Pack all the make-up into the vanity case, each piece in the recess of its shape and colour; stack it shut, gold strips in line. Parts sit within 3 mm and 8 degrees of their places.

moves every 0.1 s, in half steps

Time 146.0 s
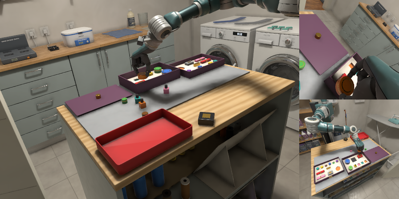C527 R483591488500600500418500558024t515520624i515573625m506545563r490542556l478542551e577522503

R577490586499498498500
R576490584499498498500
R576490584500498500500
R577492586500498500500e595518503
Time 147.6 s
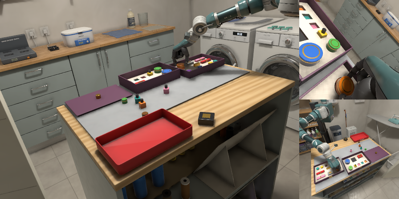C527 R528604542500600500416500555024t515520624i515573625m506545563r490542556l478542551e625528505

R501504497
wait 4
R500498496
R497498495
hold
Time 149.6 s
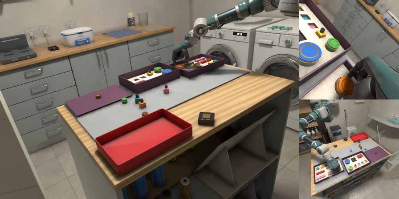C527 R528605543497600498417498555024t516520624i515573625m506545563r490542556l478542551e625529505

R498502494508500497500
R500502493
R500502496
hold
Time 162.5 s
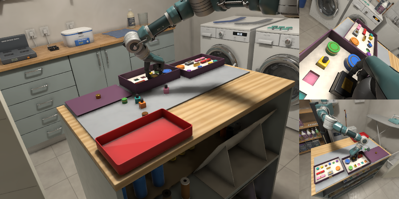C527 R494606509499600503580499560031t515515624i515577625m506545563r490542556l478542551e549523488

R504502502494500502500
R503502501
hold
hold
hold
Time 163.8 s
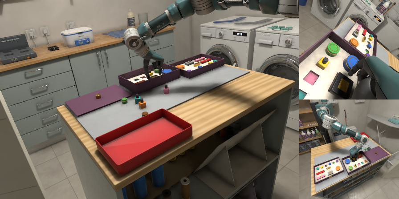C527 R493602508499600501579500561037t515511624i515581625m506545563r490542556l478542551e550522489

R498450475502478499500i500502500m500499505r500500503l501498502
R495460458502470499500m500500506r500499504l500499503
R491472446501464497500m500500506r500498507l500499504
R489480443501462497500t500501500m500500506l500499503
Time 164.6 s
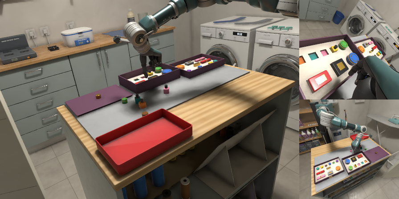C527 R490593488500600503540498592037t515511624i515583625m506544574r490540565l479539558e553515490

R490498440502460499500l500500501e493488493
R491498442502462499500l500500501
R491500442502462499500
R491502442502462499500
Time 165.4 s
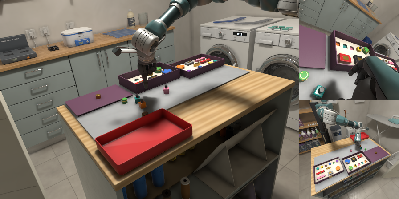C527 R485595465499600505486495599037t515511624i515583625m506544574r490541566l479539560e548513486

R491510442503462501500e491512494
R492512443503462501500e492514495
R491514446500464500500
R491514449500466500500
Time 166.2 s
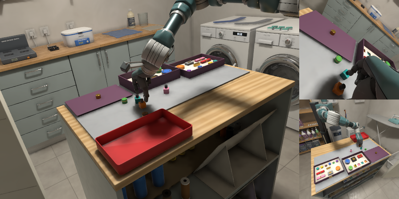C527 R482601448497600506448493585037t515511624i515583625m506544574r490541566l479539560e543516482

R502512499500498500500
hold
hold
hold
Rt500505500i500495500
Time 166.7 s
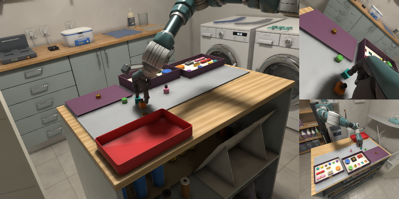C527 R482603448497600506448493585037t515511624i515583625m506544574r490541566l479539560e543517482

R503500498501502502500t500511500i500489500
Rt500503500i501497500
R503502498500502500500t500508499i501493499m500500498r500500498l500501498
Rt500501500i500496500m500500501r500499500l501500500
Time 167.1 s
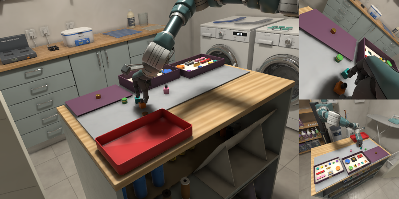C527 R482603448496600506449493586026t515518624i515576625m506544574r490541566l479539559e543517482

R502500499500502500500t500503500m500500501
R502502499500502500500i500499500m500500501r500500501l500500501
R502504496500502500500t501506499i501494499m500500499r500501499l500500499
R502512496500502500500t500499500i500499500m499500500r500501500l500500501
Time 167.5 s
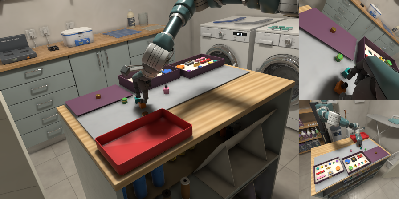C527 R482604448497600506450493586018t515523624i516569625m506544574r490540565l479539559e543518481

R503518498t500503500i500495500m500500499l500500499
R503520501t499499501i499502501m500500501r500500501l500500501
R502516499
R502510499t500499500
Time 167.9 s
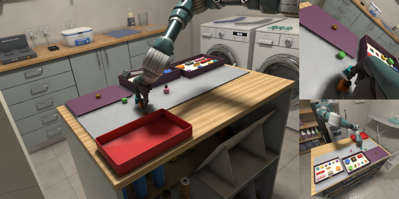C527 R482608448497600506451493587019t515522625i515571626m506543574r490541566l479539560e542519480

R502508499
hold
hold
hold
Rt500503500i500495499
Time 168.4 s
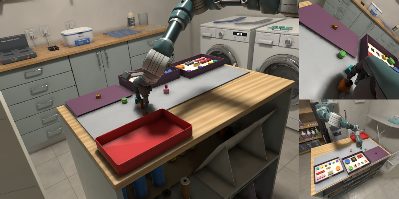C527 R482609449497600506450493587020t515522624i515571626m506543574r490541566l479539560e541520480

Rt500509500i500493499
Rt500511500
Rt500504500i500495500
Ri500499500
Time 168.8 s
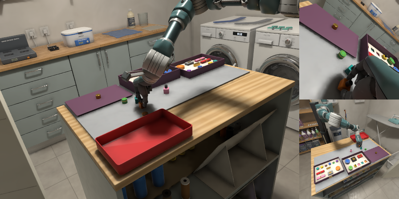C527 R482609449497600506450493587010t515529625i515566626m506543574r490541566l479539560e541520480

Rt500503499i501494499m500500499r500500499l500500499
Rt501508497i502491497m500500497r500500497l501500497
Rt501511497i502489497
Rm500500497r500500497l501501497
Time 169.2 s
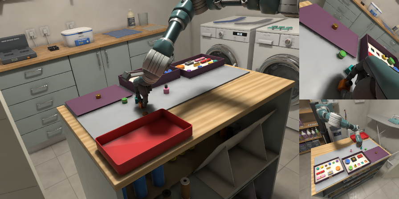C527 R482609449497600506450493587009t515529624i516564625m506544572r490540564l479539557e541520480

R503488498t501512497i501490497m500500497r500500497l501500497
R502476499t501511497m500500497
R499460503m500500497r500500497l500500498
R498446511
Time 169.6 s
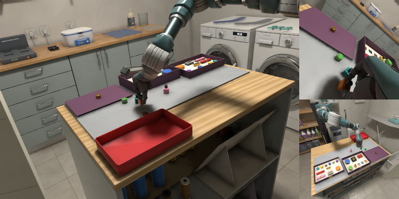C527 R482603449497600506450493587009t515530624i516564625m506544568r491540560l479539554e543518481

R491438534500498500500m500500497r500500497l500500498
R484436560500496500500
R477446582500496500500m500500497r499501497l500501498
R473458591500494500500
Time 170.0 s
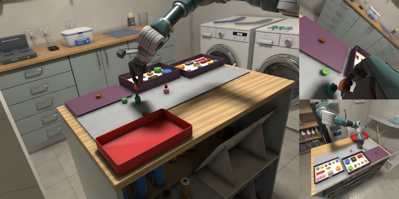C527 R478592463497600505448494585009t515530624i516564625m507544565r490541557l479540552e550514488

R469472596500494500500m500501498
R469482599501494502500
R470492601501494502500m500501498r500502499l500501499
R471498602
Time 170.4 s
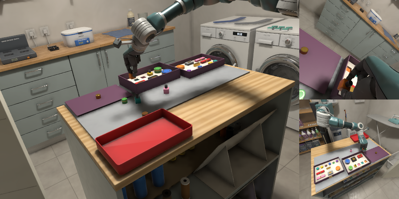C527 R471589481496600505445494583009t515530624i516564625m507545563r490541557l478541551e558515494

R472506601500496500500
R470514598501494502500
R474526588503494501500
R478536576503496501500
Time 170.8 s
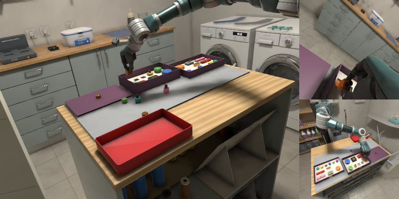C527 R464593503497600505442494581009t515530624i516564625m507545562r490543556l478541551e559517495

R486544552501496502500
R492546529
R498538508
R502526499
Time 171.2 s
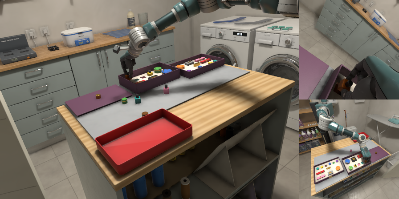C527 R462601509496600505440493580009t515530624i516564625m507545562r490543556l478541551e557521493

R502512496
hold
hold
hold
R502502496513500499500
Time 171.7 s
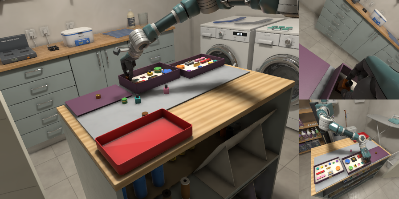C527 R462603509496600505440493580009t515530624i516564625m507545562r490543556l478541551e556522493

R503508493524502496500
R502510492519502497500
R502506496
R502502496
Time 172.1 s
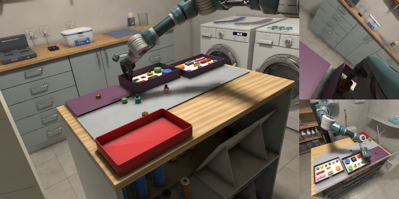C527 R462605508497599517441485579009t515530624i516564625m507545562r490543556l478541551e553522491

R503502493498500501500
R504500495491500501500
R504500500487500501500
R503500505485500503500
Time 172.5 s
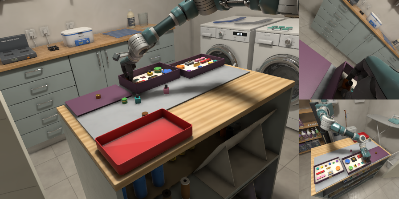C527 R462605508497599513441488580009t515530624i515564625m507545562r490543556l478541551e554523491

R503502505488500503500
R504502502492500503500t502510497
R503502501
hold
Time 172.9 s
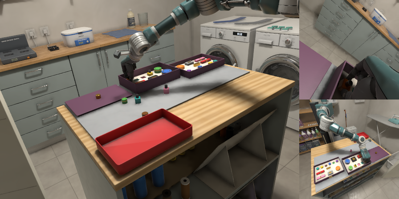C527 R462606509495600506441493581009t516530624i515564625m507545562r490543556l478541551e555523492

hold
hold
R503500498t501508498i501492498
Rt500503499i500497499
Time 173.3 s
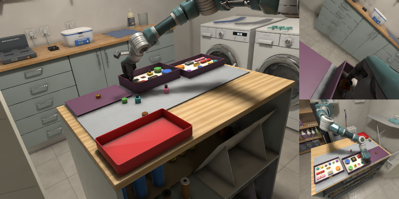C527 R462606509495600506441493581009t516530624i515564625m507545562r490543556l478541551e555523492

Rt500499500i500501500
R504496495t500499500i500501500
R504488495t500498500i500502500
R505476497
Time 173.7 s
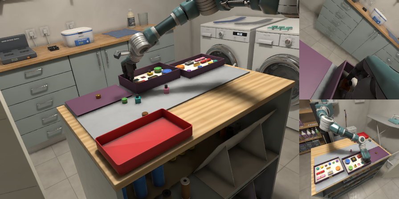C527 R462606508495600506441493581012t516528624i515566625m507545562r490543556l478541551e555523492

R505458492500502500500
R507446481500504500500t500499500i500501500m500499503r500499502l500499502
R515446450500512500500t500499500m500499506r500499504l500499503
R523458418500520500500i500501500l501498506
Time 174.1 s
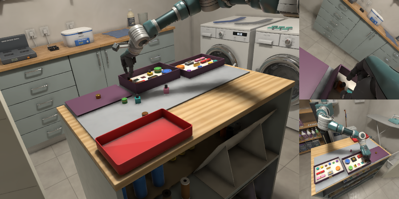C527 R463597505495600506444493583014t516527624i515567625m507544565r490542558l478541552e558520494

R528472396500524500500t500499500r500499506l500500504e481480486
R530484388500526500500i500501500m500498504l500500502
R532498384499526498500m500498504r500499505l500500502
R532506384499526498500r500499503
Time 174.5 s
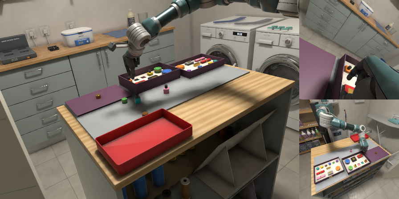C527 R469593483496600506460493591014t515526624i515569625m507542571r490541564l478540557e553517490

R530516392499524498500m500500502r500500502
R528524403500522500500r500500501l501500502
R523530421500518500500m500501501
R519532440499514498500m500501501
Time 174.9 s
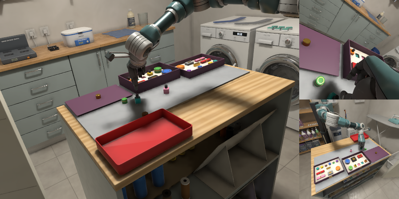C527 R475597464497600507474493596014t515526624i515569625m507542572r490540566l479540559e544518483

R512530466499508498500l500499501
R506524487500504500500m500501501
R503514498
Rm499501501
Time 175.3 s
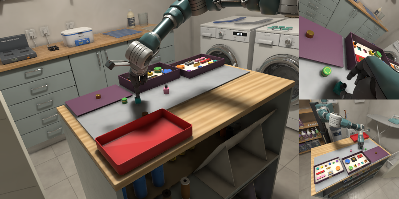C527 R476603460498600507478493597015t515526624i515569625m507543573r490540566l479539560e541521480

hold
hold
R501502497499504498500t500496500i500502500
R502508496499508498500
R502516496
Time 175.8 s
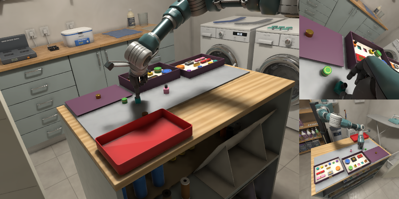C527 R476603459499600506481494598019t515523624i515570625m506544574r490540566l478539560e541521479

R503520498500504500500
R502520499
R502516499
R502512499
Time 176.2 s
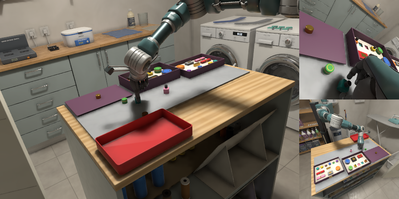C527 R476608459499600506483494598020t515522624i515571625m506544574r490540566l478539560e540523478

R502508499
hold
hold
hold
Rt500504500i500496500
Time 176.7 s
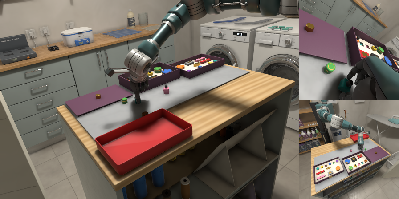C527 R476609460499600506483494598020t515522624i515571625m506544574r490540566l478539560e539524478

Rt500510500i500490500
Rt500508500i500492500
Rt500503500i500496499r500500499l500500499
Rt500506499i501493498m500500497r500500497l501500497
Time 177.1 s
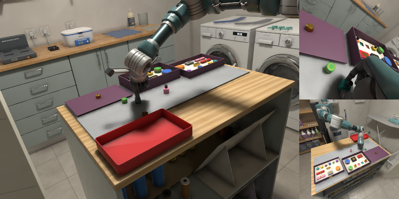C527 R476609460499600506483494598011t515528624i515565626m506544574r490540566l478539560e539524478

Rt500509498i501491497
R503494498t501510497m501500497r500500497l501501497e496492498
R503484498t501512497i501490497m501500497r500500497l501501497
R501468502500498500500t501511497m500500497r500500497
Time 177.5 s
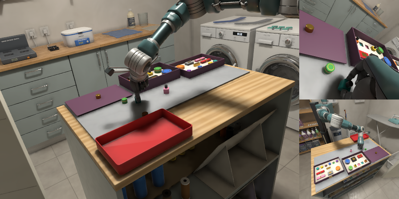C527 R476608459499600506482494598009t515529624i515564625m507544570r490540562l479540556e539523478

R501450509500496500500m500500497r500500497l500500498
R500438526500492500500m500500497r500500497l500500498
R498432552500486500500
R496440579500480500500m500500497r500501497l500501498
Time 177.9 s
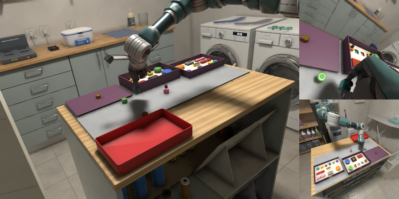C527 R476596465499600506477494597009t515529624i515563625m507544567r490540559l479540553e545517483

R495452596500478500500
R495470606500476500500m500500497
R492484610501476502500
R492496610503474501500m500501498r499501499l500501499
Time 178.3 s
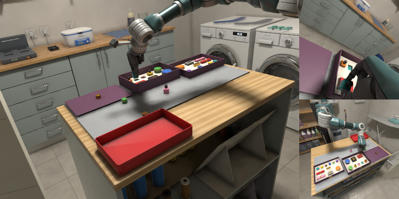C527 R473590486498600505461494592009t515529624i515563625m507544563r490541557l479541552e558516494

R492504610503474501500
R492516605501476502500e535510520
R494530597501478502500r500502499e522508512
R496540574501482502500e508510505
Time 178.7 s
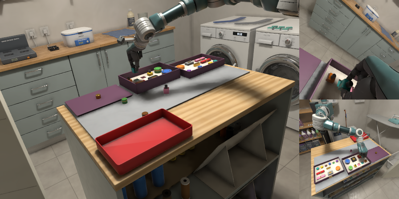C527 R471593508497600506446494584010t515529624i515563625m507545562r490542556l478542551e565518498

R498548544501486502500e497516499
R500544519e491518497
R500534504
R502518499
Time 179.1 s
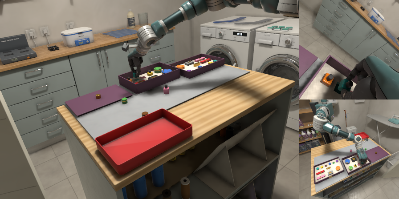C527 R470601515496600505440493580010t515529624i515563625m507545562r490543556l478542551e565521498

hold
hold
hold
R501504497509498496500
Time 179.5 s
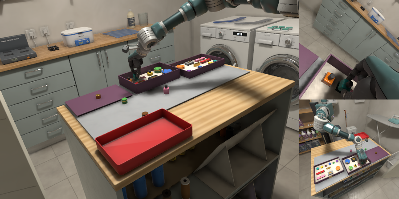C527 R470603515496600506441493580010t515529624i515563625m507545562r490543556l478542551e564521498

R501508497516498492500
R500510496e483512492
R501506497e493514497
R504504495502500499500
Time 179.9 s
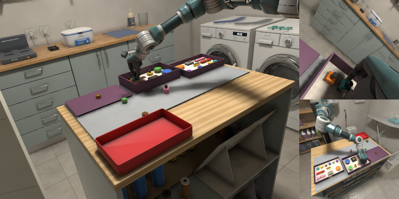C527 R470605515499599513439490579010t515529624i515563625m507545562r490543556l478542551e562523496

R503500493500500500500
R503500493494500502500
R503500501485500503500
R503502505485500503500
